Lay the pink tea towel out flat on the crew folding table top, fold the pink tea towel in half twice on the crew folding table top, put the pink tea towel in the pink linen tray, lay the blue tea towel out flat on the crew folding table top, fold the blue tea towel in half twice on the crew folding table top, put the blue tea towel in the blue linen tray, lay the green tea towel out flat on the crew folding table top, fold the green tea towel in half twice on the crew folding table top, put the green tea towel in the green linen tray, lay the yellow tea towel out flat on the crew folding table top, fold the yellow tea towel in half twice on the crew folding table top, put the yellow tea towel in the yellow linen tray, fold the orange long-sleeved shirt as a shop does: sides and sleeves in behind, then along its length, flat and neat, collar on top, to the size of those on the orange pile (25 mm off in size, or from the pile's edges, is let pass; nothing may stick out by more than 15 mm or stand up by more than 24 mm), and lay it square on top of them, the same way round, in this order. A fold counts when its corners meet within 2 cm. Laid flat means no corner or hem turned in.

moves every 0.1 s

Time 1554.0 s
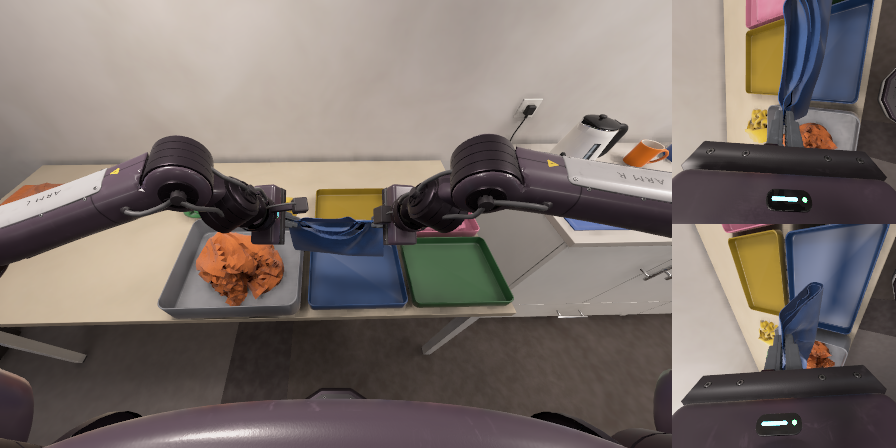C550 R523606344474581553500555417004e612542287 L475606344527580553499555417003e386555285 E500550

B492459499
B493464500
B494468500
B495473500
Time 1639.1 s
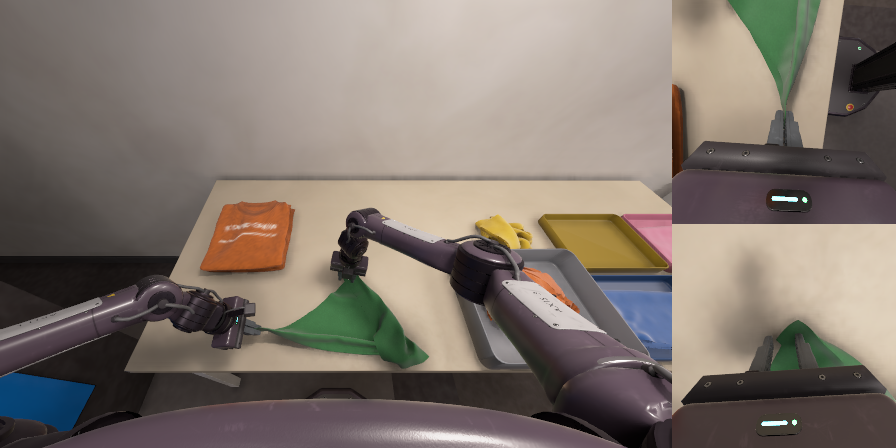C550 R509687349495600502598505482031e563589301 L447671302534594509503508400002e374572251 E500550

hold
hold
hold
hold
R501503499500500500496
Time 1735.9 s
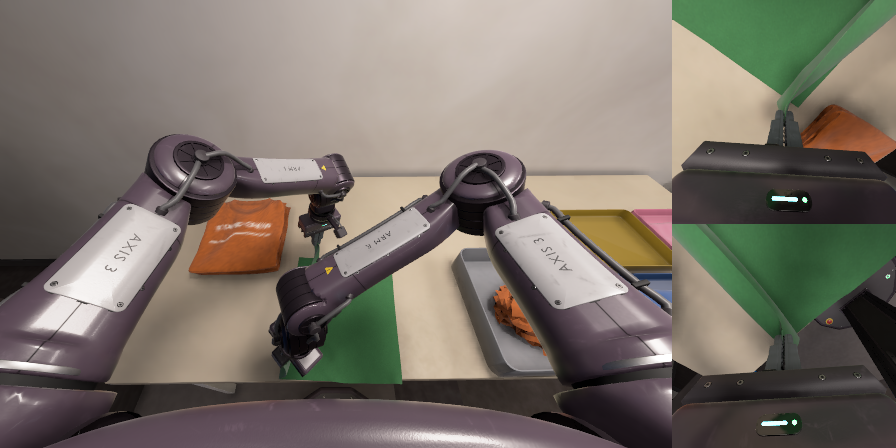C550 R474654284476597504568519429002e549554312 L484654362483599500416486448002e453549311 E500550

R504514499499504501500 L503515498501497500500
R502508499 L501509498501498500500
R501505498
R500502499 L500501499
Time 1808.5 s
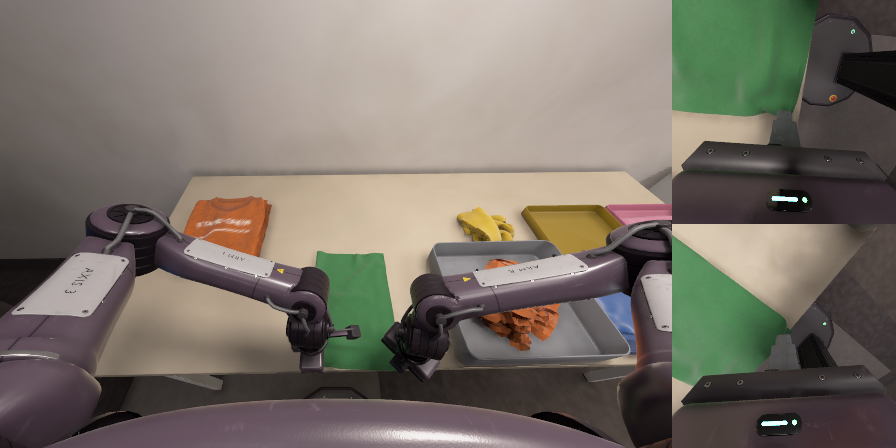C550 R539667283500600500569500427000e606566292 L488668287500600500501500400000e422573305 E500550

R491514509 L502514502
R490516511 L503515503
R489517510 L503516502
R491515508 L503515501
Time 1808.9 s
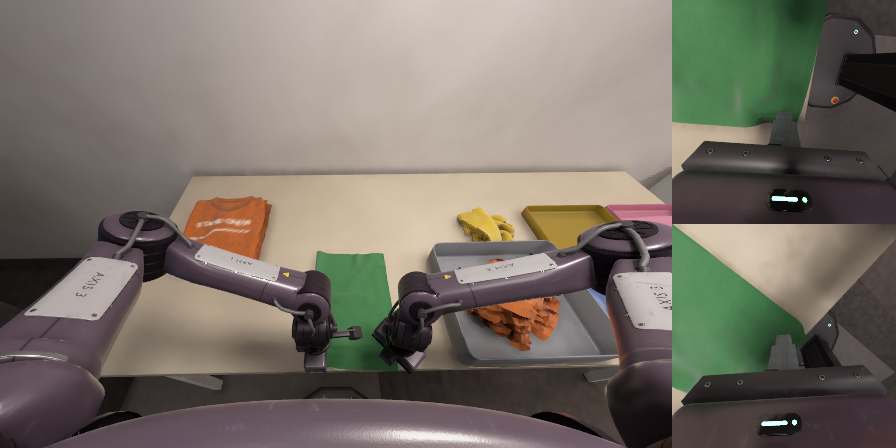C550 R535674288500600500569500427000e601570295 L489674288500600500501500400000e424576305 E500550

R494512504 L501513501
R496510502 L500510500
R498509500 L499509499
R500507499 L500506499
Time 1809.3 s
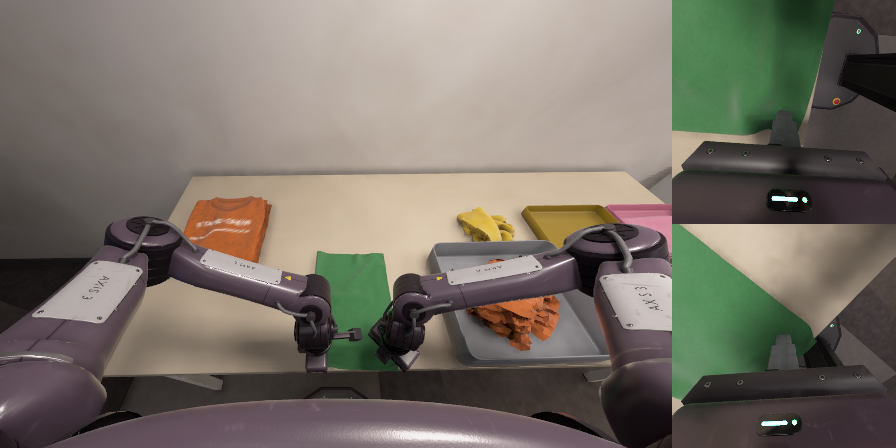C550 R534678289500600500569500427000e598572296 L490678289500600500501500400000e424578304 E500550

R500504499 L500504499
hold
hold
R500503498
R500503497 L500504498
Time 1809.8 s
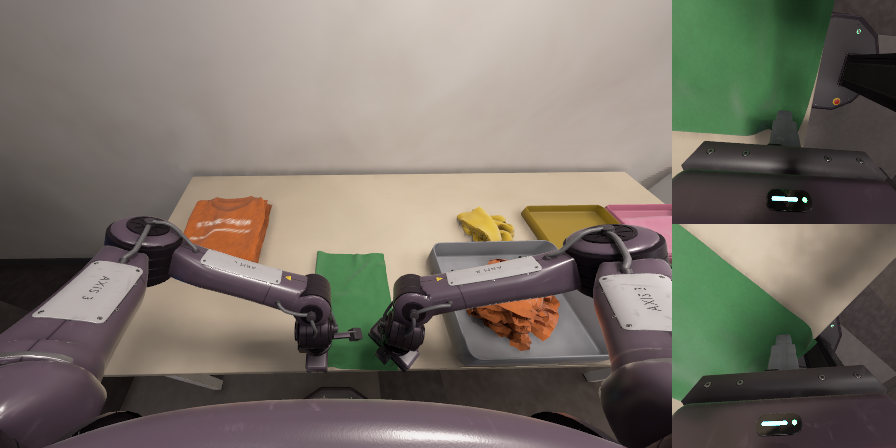C550 R534678289500600501569500427000e598573296 L490678289500600500501500400000e424578304 E500550

R500502495
R500503492 L500504497
R500503490e500498501 L500504496
R501503489 L500504495
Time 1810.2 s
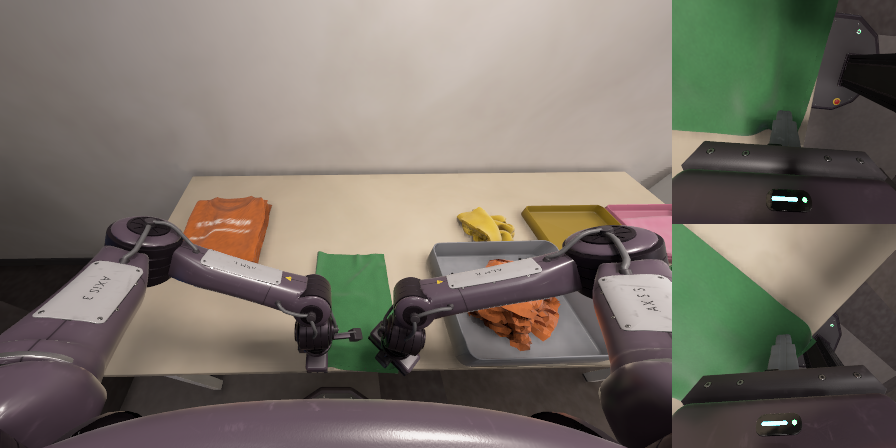C550 R533678287500600501569501427000e598573296 L490678288500600501501501400000e425578304 E500550

R501503490 L500504495
R501503490 L499504494
R501503493
R501503495 L499504496
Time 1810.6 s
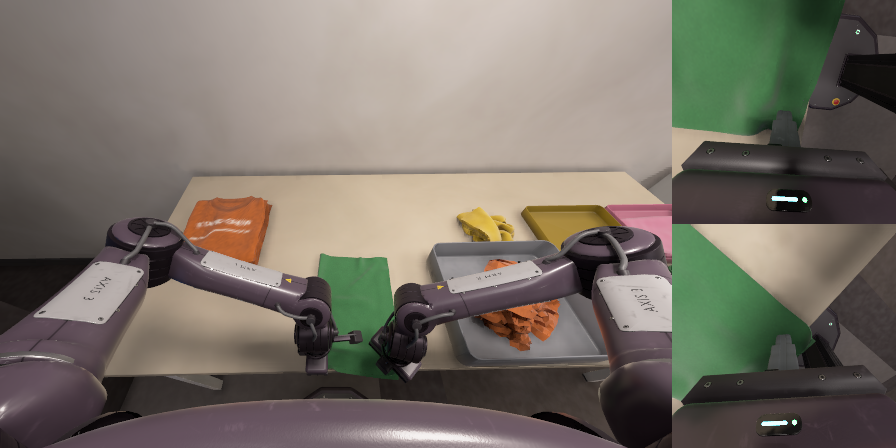C550 R533679284500600501569501427000e598573296 L490678287500600501501501400000e425579304 E500550

hold
R500503497
hold
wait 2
R501501497
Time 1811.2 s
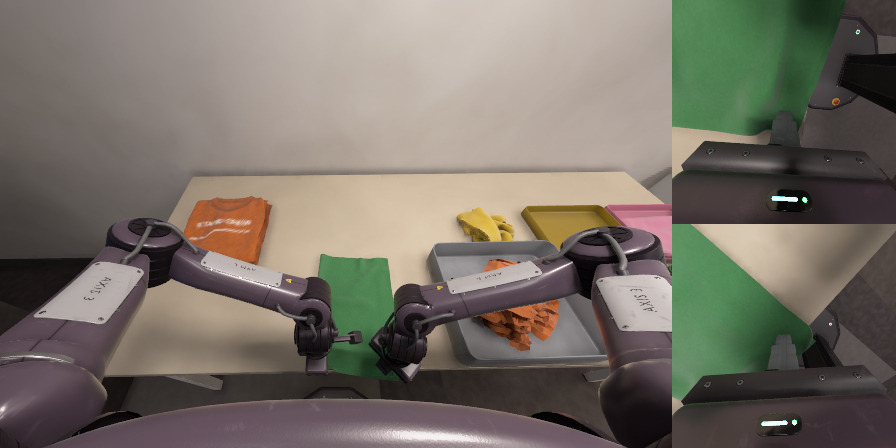C550 R533678284500600501569501427000e598573296 L490678287500600501501501400000e425579304 E500550

R502499497
R502497497
R502496498
R502496498
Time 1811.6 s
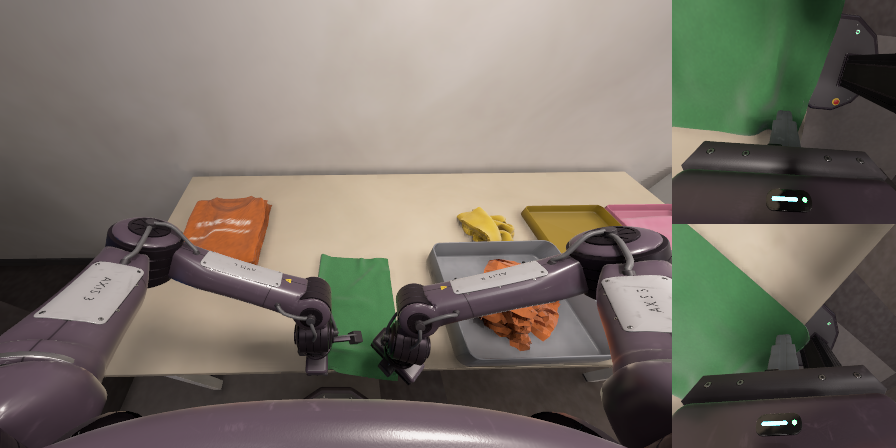C550 R535677283500600500569500427000e599573295 L490678287500600501501501400000e425579304 E500550

R503498497
R503500495
R504501493
R505501493
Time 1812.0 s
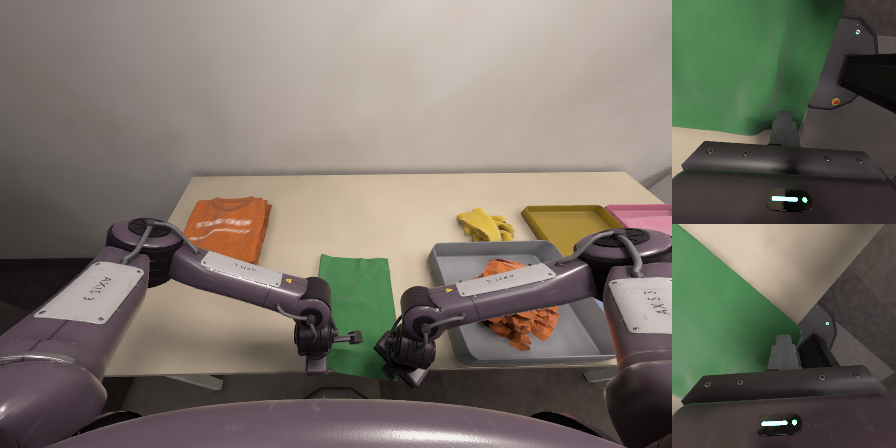C550 R536676281500600500569500427000e601572294 L490678287500600501501501400000e425579304 E500550

R506502493
R506502493
R505502493
R504501493
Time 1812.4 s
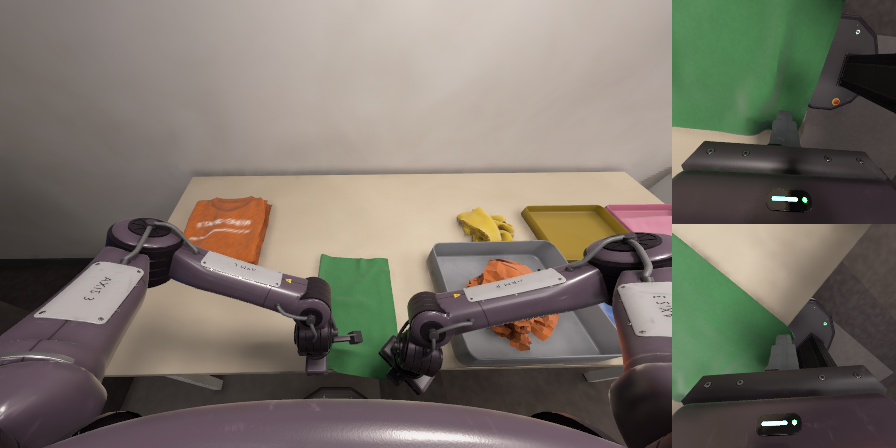C550 R539677278500600500569500427000e603572292 L490678287500600501501501400000e424579304 E500550

R504502494
R504502495
R504503494
R503503494
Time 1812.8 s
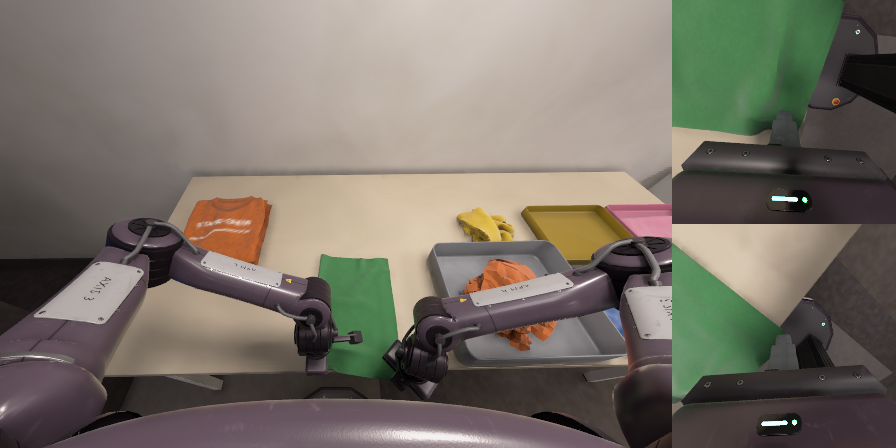C550 R541677276500600500569500427000e605572290 L490678287500600501501501400000e424579304 E500550

R502503495
R502504496
R502505497
R501506498
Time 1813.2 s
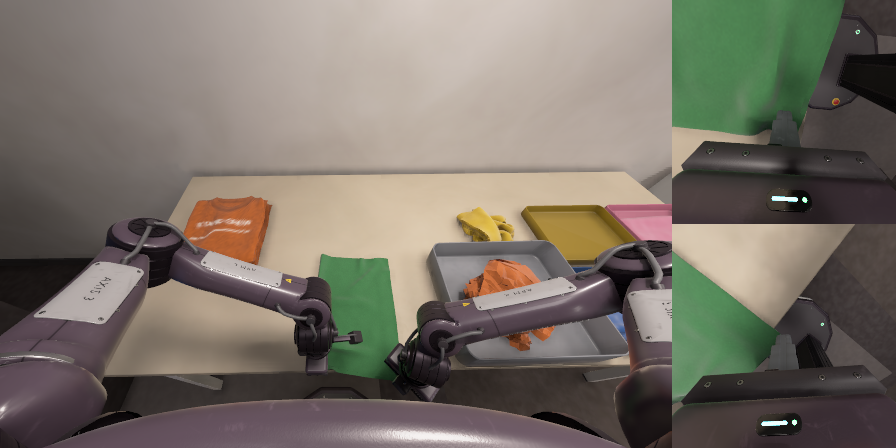C550 R542679275500600500569500427000e606573289 L490678287500600501501501400000e424579304 E500550

R500506498
R500505498
R499505499e503504495
R499506499e504506493
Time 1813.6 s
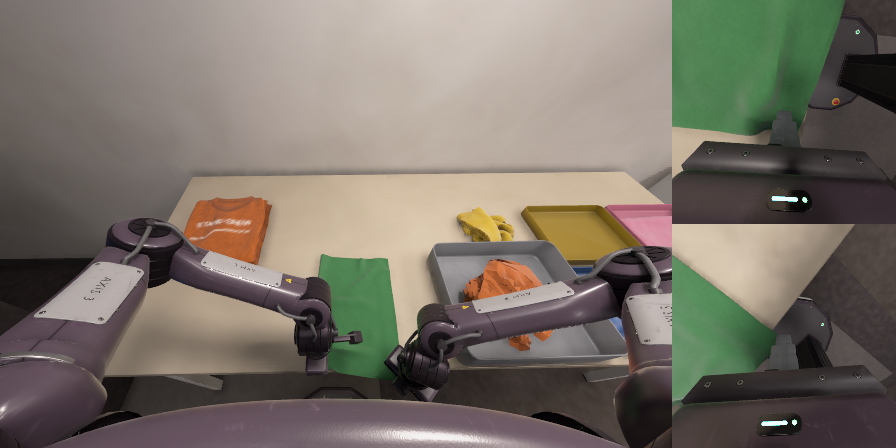C550 R542681274500600500569500427000e607574288 L490678287500600500501500400000e425579304 E500550

Re503503496
R500502499
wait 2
R500501499
R501501497
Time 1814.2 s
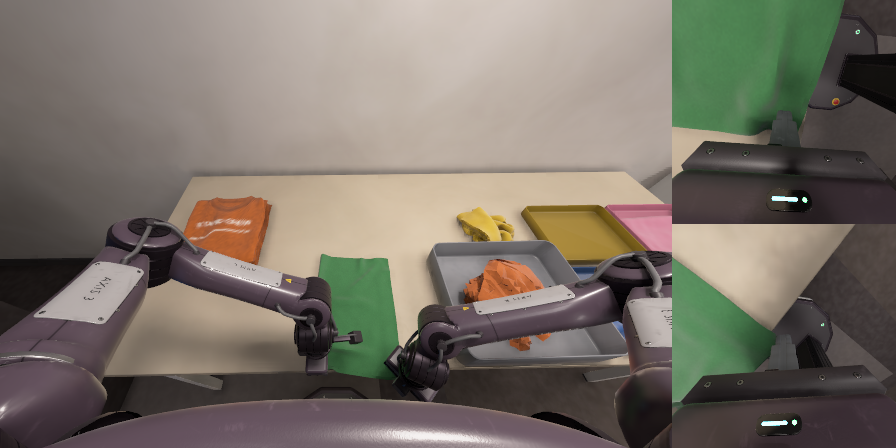C550 R542681274500600500569500427000e607576287 L490678287500600501501501400000e424579304 E500550

R503501495
R504501494
R505497493
R506493494
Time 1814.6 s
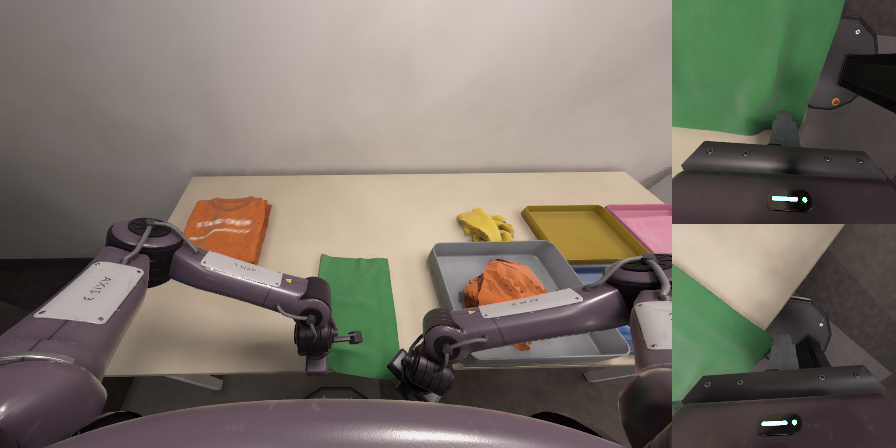C550 R544681272500600500569500427000e609575285 L490678287500600501501501400000e424579304 E500550

R505488496
R504484498500502500500
R506479502500506500500
R508476506500509500500
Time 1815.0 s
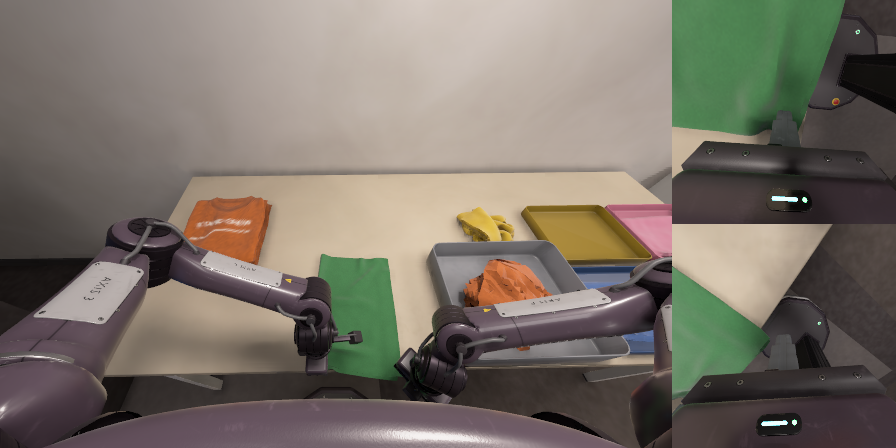C550 R546673272500600500566500425000e614570282 L490678287500600500501500400000e424579304 E500550

R509475509500512500500
R509477509500513500500
R508484507500510500500
R505491504500506499500
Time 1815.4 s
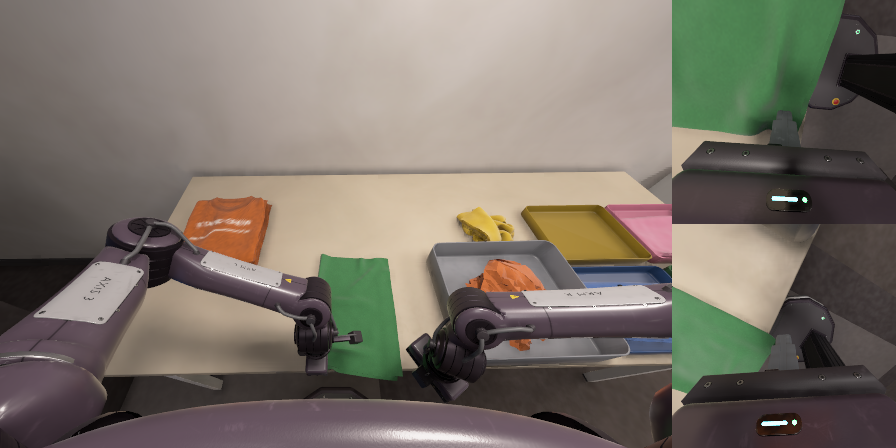C550 R550663276499600501552501415000e619564276 L490678287500600501501501400000e424579304 E500550

R502496502
hold
hold
hold
R498503501500502500500
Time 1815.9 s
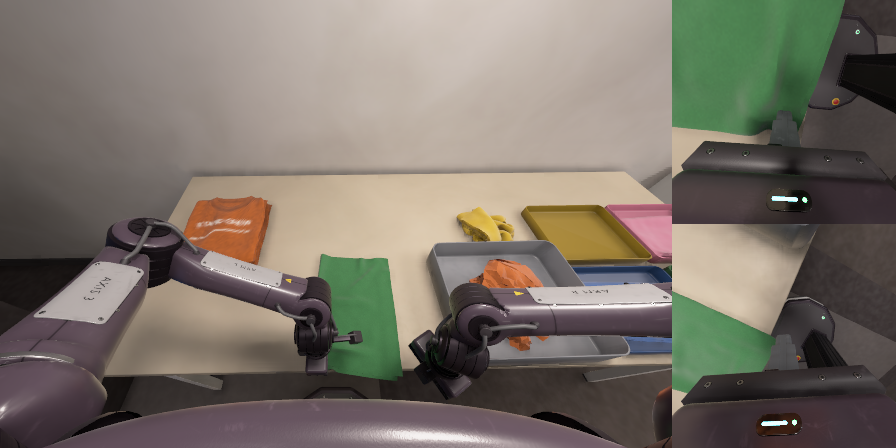C550 R551662277500600501550500414000e619563276 L490678287500600500501500400000e424579304 E500550

R497504504500505500500
R495507508500509500500e494499510
R492509511500513500500
R491511514500515500500
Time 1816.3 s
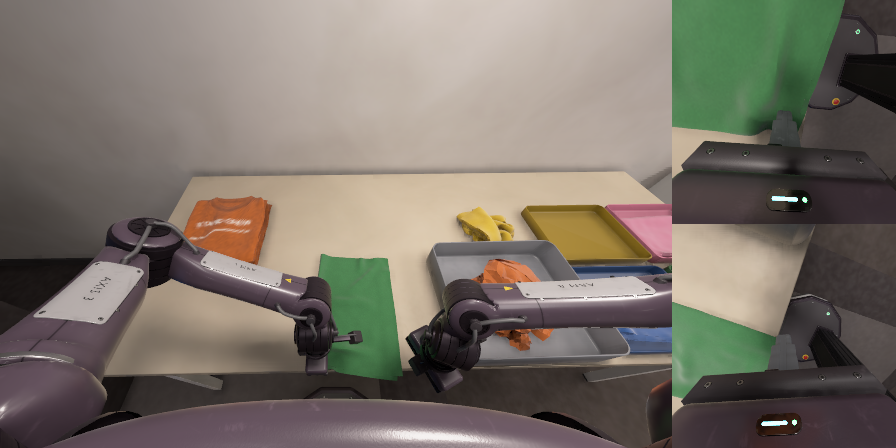C550 R549664280500600500538500408000e617564280 L490678287500600501501501400000e424579304 E500550

R492512515500516500500
R492513514500517500500
R491514513500516500500
R491516512500513500500
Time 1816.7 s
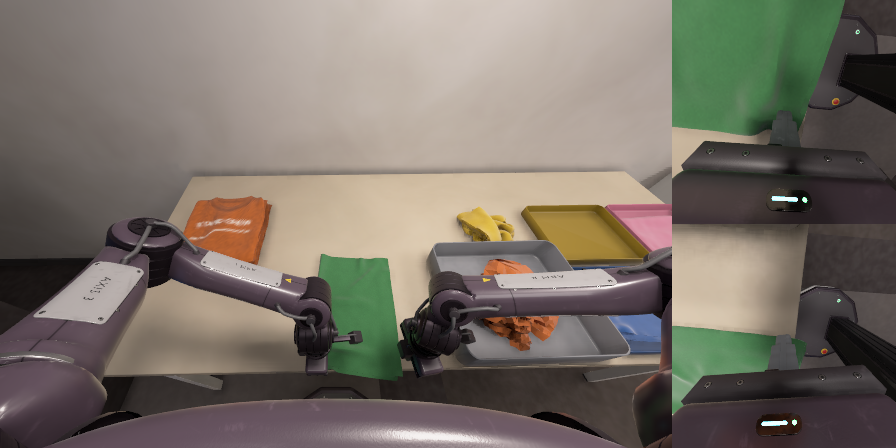C550 R546670287500600500514500401000e612568284 L490678287500600500501500400000e424579304 E500550

R493517509501509500500
R495516505501506500500
R497514502
R498511500500501500500
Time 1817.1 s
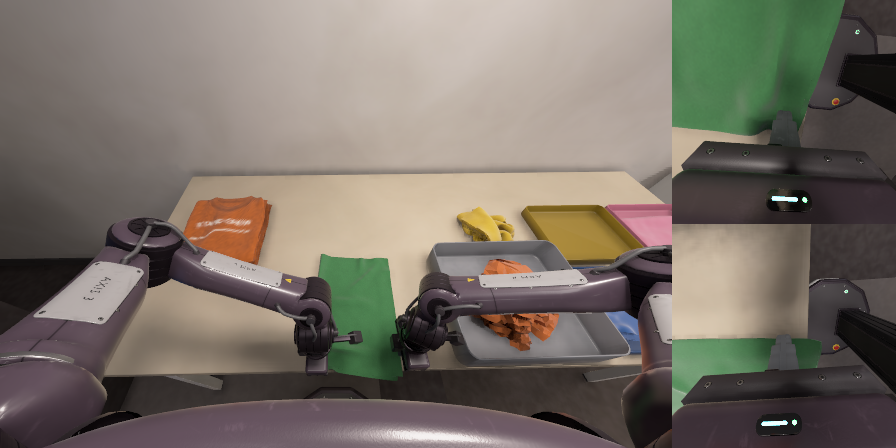C550 R544676290500600500504500400000e609572286 L490678287500600500501500400000e424579304 E500550

R499508499
R500506500
R500505499
hold
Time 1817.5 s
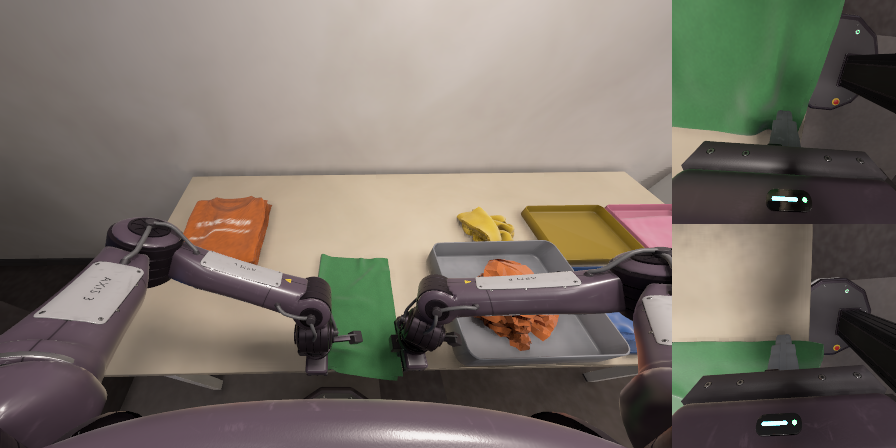C550 R544679290500600500504500400000e609573286 L490678287500600501501501400000e424579304 E500550

hold
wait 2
R500504498500500500500
R500504497
R500504496
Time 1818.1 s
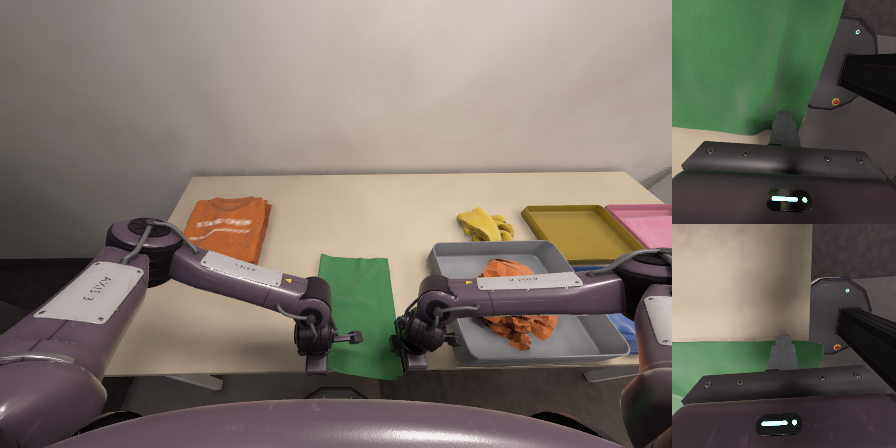C550 R544678290500600501504501400000e609573286 L490678287500600500501500400000e424579304 E500550

R500504494
R500504493
R500504493
R500504493
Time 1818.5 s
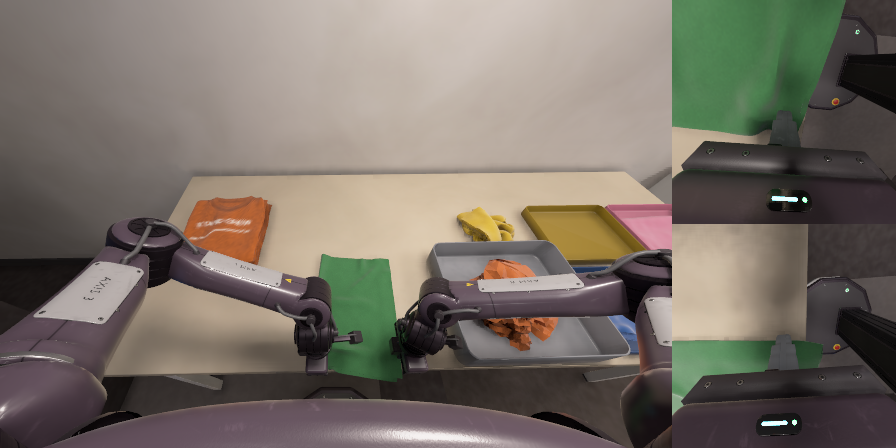C550 R543678288500600501504501400000e609573286 L490678287500600500501500400000e424579304 E500550

hold
hold
hold
R500500496 L499501498
R500496496e500494503 L499496498
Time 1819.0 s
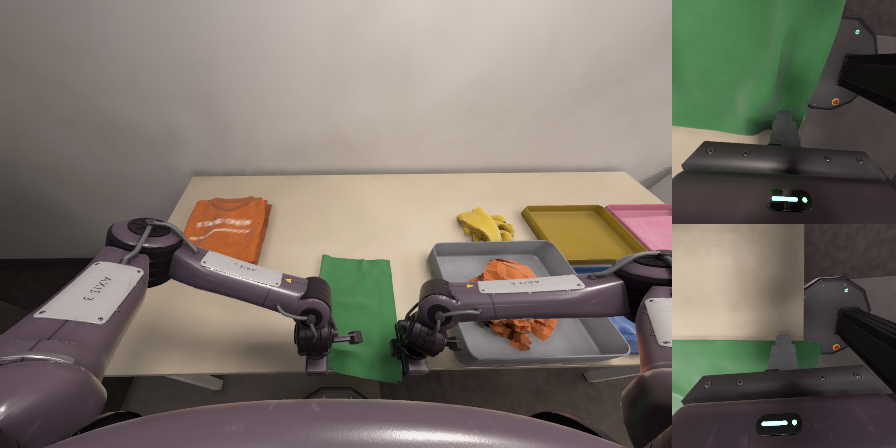C550 R544678287500600501504501400000e610573285 L490678287500600500501500400000e424579304 E500550

R499487500500501500500 L499488501500499500500
R499479505500502500514 L499481505500498500514
R499478515500505500508 L500479515500496500508
R499480526500509500512 L501480527500494500512
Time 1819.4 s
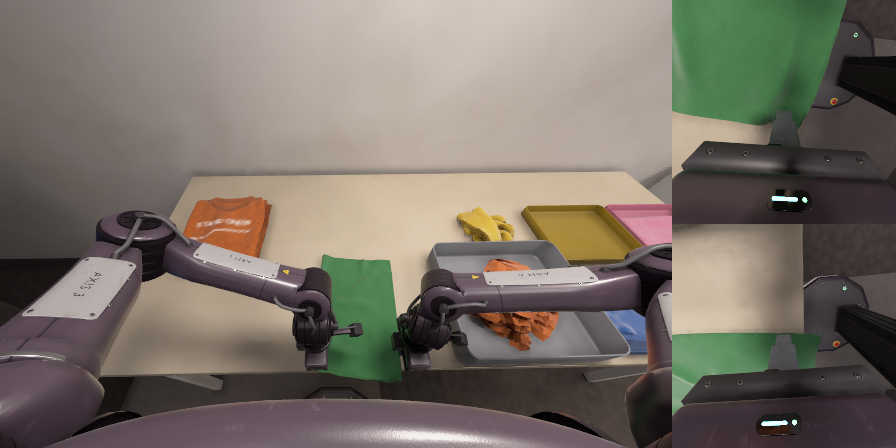C550 R543672289500600500501500400000e611569286 L490672289500600500503500400000e423575305 E500550

R499481537500513499500 L501481537500491500500e497480505
R499483543500515499505 L500482542500489500519e497480505
R500484546500516500500 L499484545500489500500e499482505
R501485545500516500506 L500486545500488500517e505477507
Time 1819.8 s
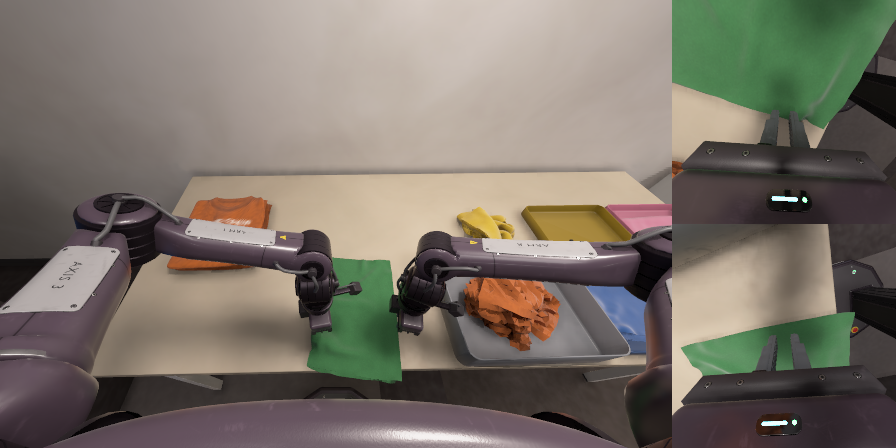C550 R543662308500600500478500402019e609564289 L490662308500600500519500402019e422567307 E500550

R502488545500516500500 L502489546500487500500e509479507
R501493544499516501506 L502492547500487500505e511487505
R501496545499517501500 L501496548500486500500
R501496546499517501505 L500498549500486500505
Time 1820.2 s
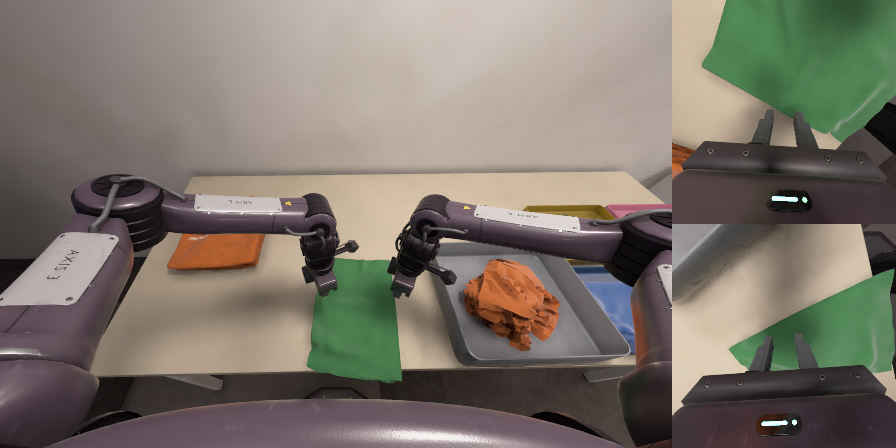C550 R544658328499600499455499411031e604563294 L491658329500600499539500408029e426562309 E500550

R501496544499517500500 L500498549500485500500
R499496543500517500506e478496517 L500497548501485500504
R499497542500517501500e476496517 L501497546501486499500e527497504
R500498538500515501500 L502498541501488499500
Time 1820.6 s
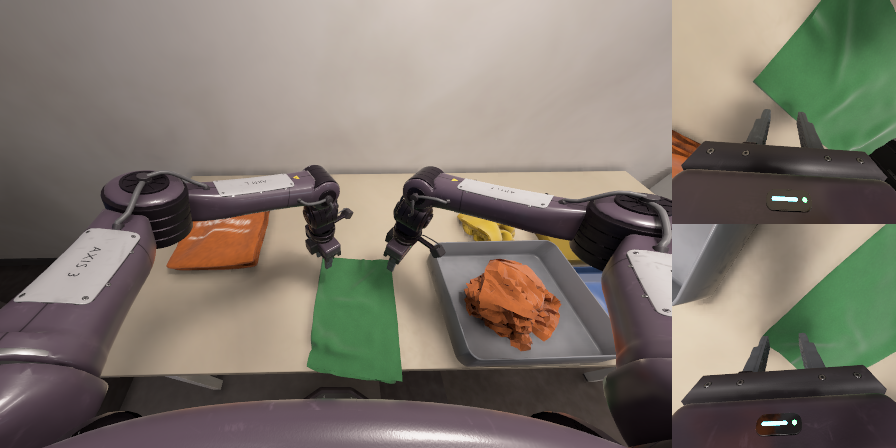C550 R544656348498600498433497426042e595562300 L491657350500600499558499419038e436562310 E500550

R500499527500511500500 L502499530501491500500
R500500516500507500500 L500501517500494500500
R500500507 L499500507
R500500501501501500504 L499500501501500500504
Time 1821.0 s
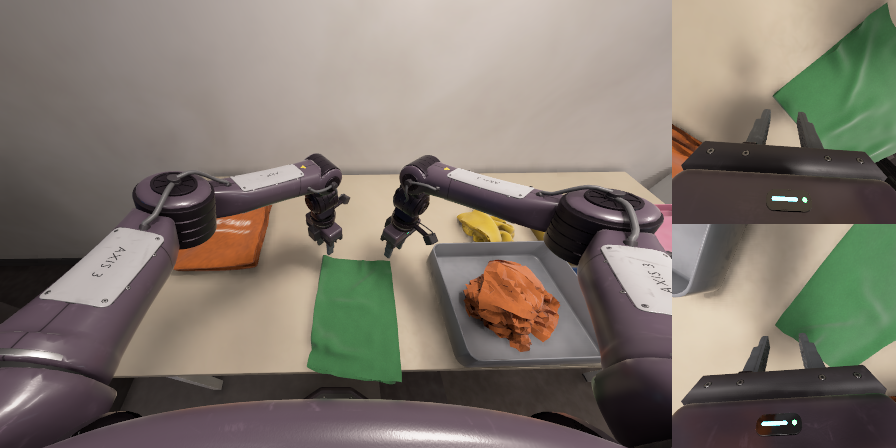C550 R544657356497600497425496434042e589563303 L492657360501600499566499425038e443562310 E500550

hold
R500501498
hold
R500501499500500500497 L499501498500500500504
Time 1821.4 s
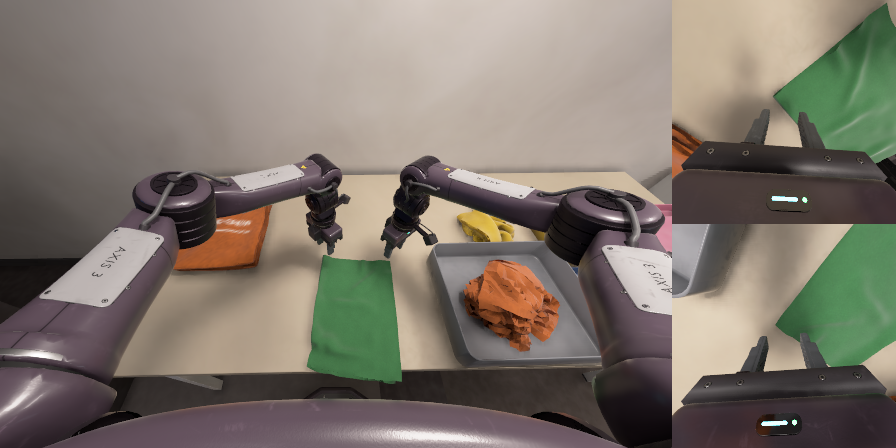C550 R545657357497600498425496434046e590563303 L492657360500600499566499424042e443562311 E500550

L499501498500500500497
hold
R499500498
hold
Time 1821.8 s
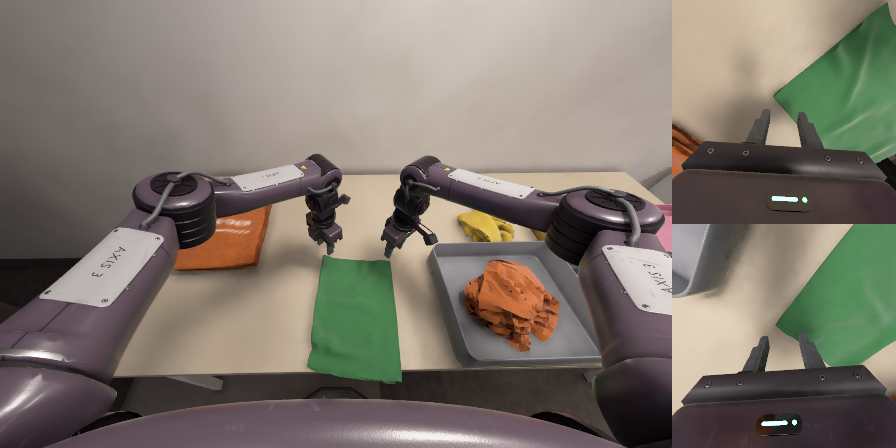C550 R545657356497600498425496434043e590563303 L492657360500600499566499424039e443562311 E500550

hold
R500501499
R500506499e496504503 L499506499e503504501
R499514499e496512503 L499514499e503512501
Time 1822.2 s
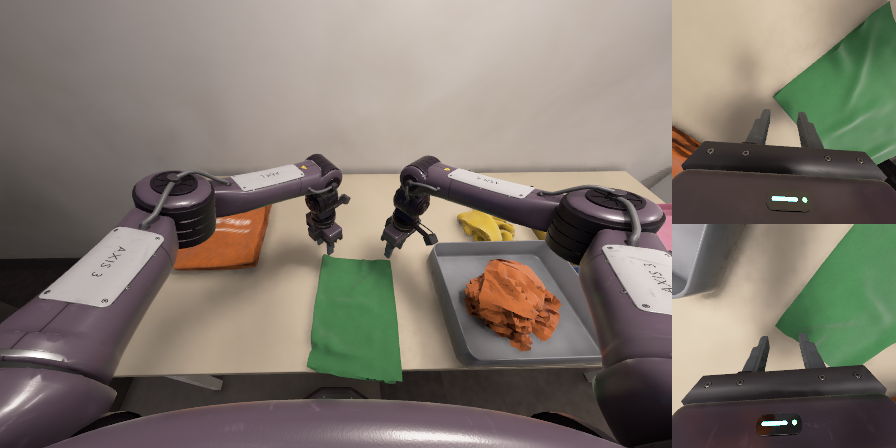C550 R545656357497600498425496434043e590561303 L492657360500600499566499424039e443561311 E500550

R499520499e496519502 L499520499e503519500
R499521499e496520502 L499522499e504520500
R500520499e496518502 L500520498e504518500
R500514499e497514502 L500514498e502514501
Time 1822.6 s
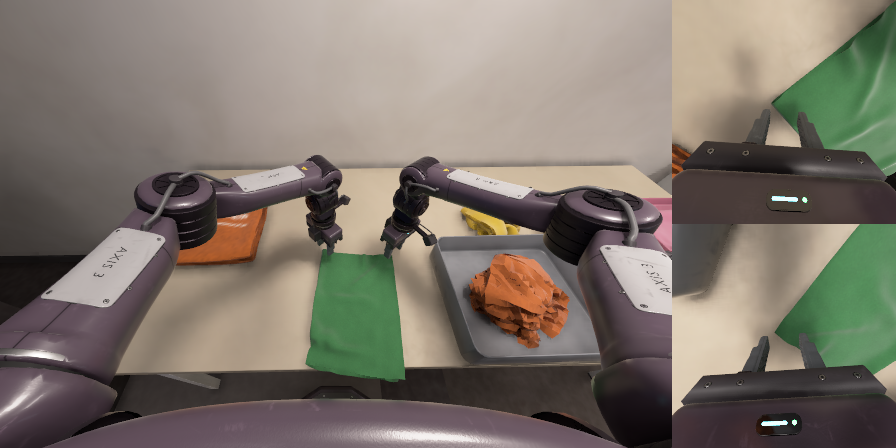C550 R545657357497600498425496434043e589562303 L492658360500600499566499424039e443562311 E500550

hold
hold
hold
hold
hold
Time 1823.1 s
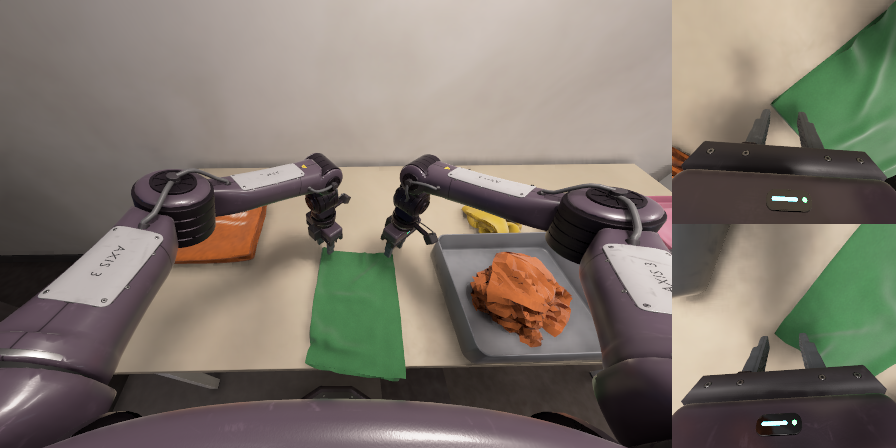C550 R545656357497600498425496434043e590562303 L492657360501600499566499424039e443562311 E500550

R500503499 L499503499
R499506499500500500504 L498505500
R498510501 L497509502
R497514503500499499500 L497514503500499500500
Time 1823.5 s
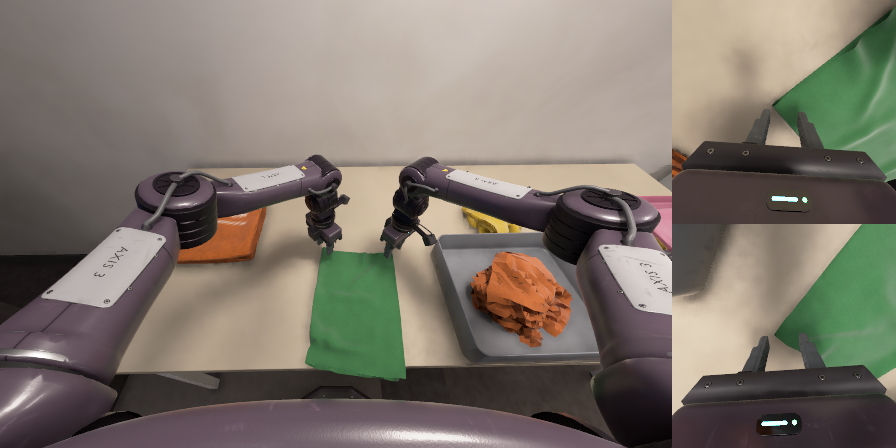C550 R544658357497600498425496434047e588563304 L491659361500600499566499424039e444563311 E500550

R497517502 L497516503
R497517501 L497515503
R498514500500500500500 L498512501
R499511499 L499510499
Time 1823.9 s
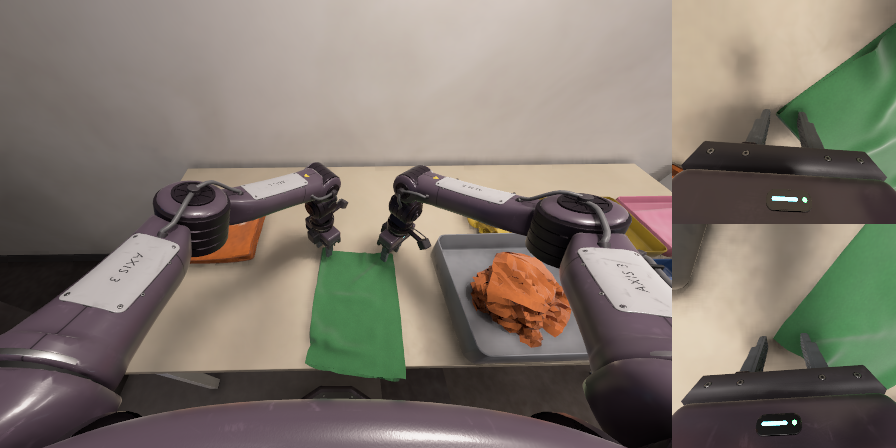C550 R543664358497600497425496434047e585567304 L490664362500600499566499425039e448566310 E500550

R500508498500500500503 L499508499
R500506498 L500507499
R499504499 L499506498
R499503499 L499505498
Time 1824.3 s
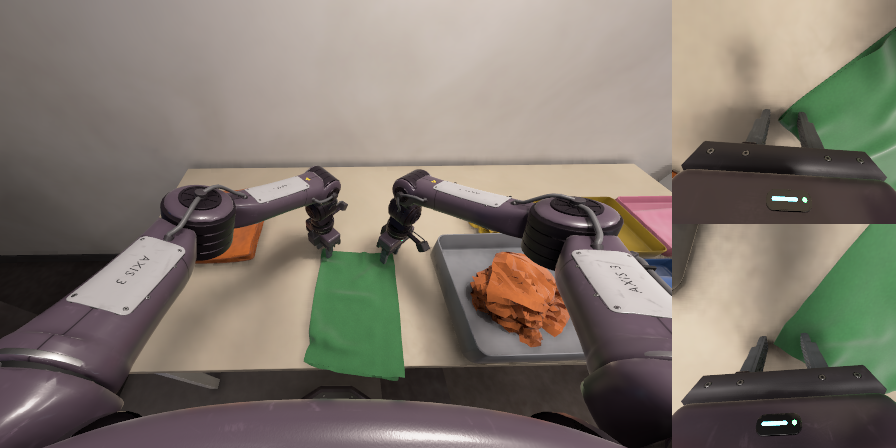C550 R543667358497600497425496434047e584568305 L490667363501600499566499425038e449568310 E500550

R499503499500500500503
R499503499500500500495
hold
hold
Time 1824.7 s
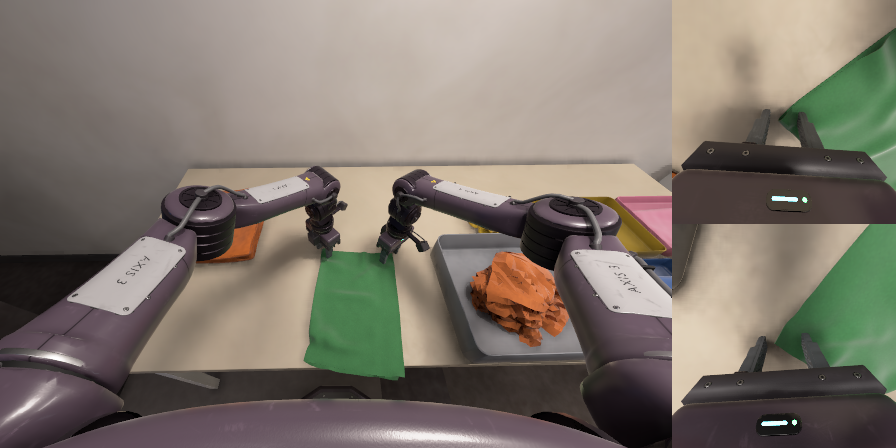C550 R543667359497600497425496434045e583568305 L490667363501600499566499425038e449568310 E500550

hold
hold
R500503499500500499494 L500505498501500501495
hold
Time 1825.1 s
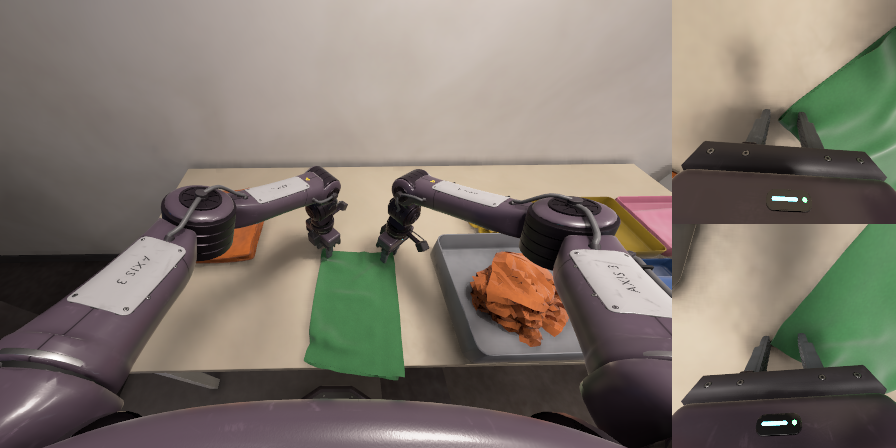C550 R543667359497600497425496434039e583568305 L490667363501600499566499425038e449568310 E500550

R501503500500500500497
L499505498500500500505
hold
R501503499
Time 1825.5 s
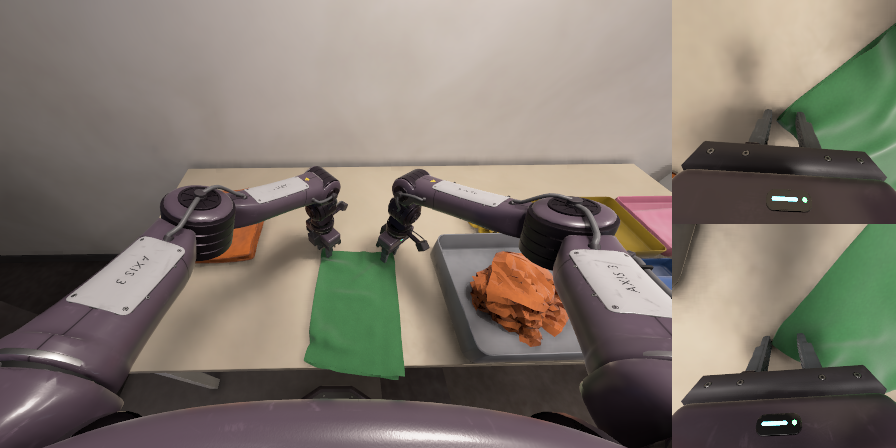C550 R543667359496600497425495434037e583568305 L491667363501600499566499425034e449568310 E500550

R501503499501501499495 L498505499500500501494
R501504499 L499505498
R500504498500500499493 L498505498501500501494
R500504497 L499505497
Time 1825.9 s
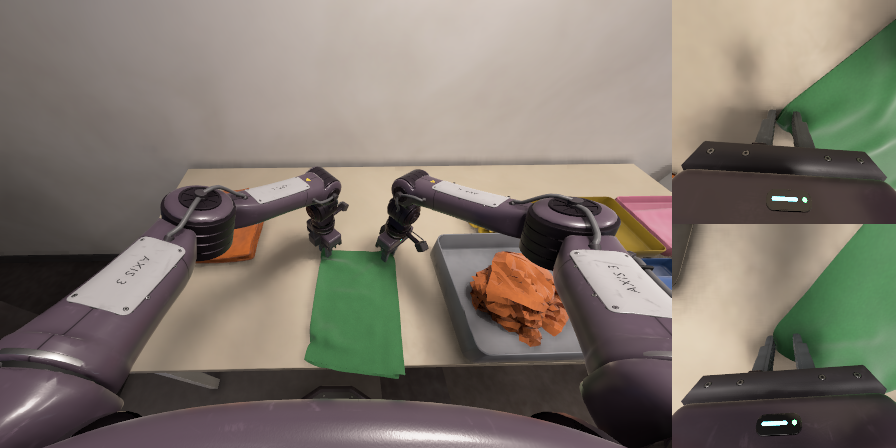C550 R542667359497600497425496434025e583568305 L491667363501600500566499425023e449568310 E500550

R500504497500500499493 L498505497500500501493
R499504497 L499505497
R500504497500500499493 L498505497500500501494
R499504496 L498505497
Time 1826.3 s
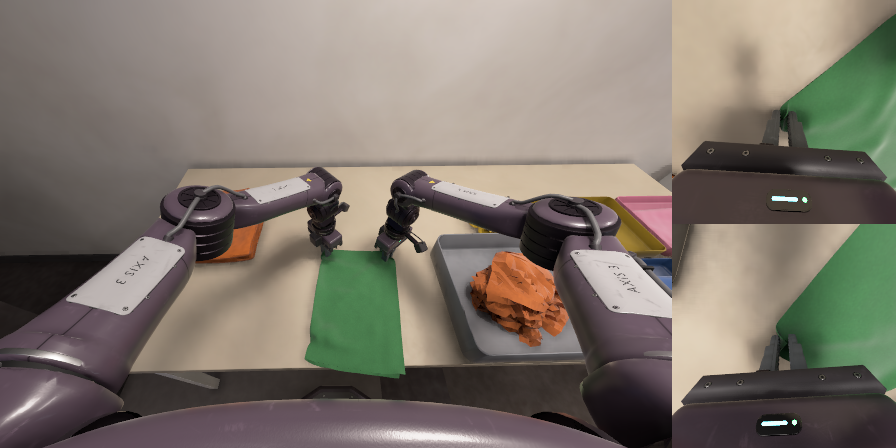C550 R542667358497600497425496434013e583568305 L492667362501600499566499425011e449568310 E500550

R500504497500500499495 L498505497500499501497
R499504496
R499504496500500499495 L498505497500500501495
R499504496 L499505496
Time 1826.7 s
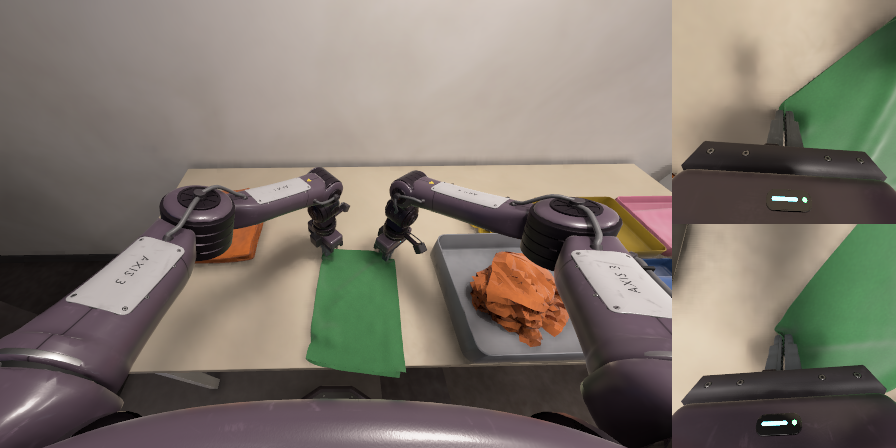C550 R541667357497600498425496434003e584568305 L492667362501600499566499425002e449568310 E500550

R499505496 L499505496
R498505496 L500505495
R498505495 L500505494
hold
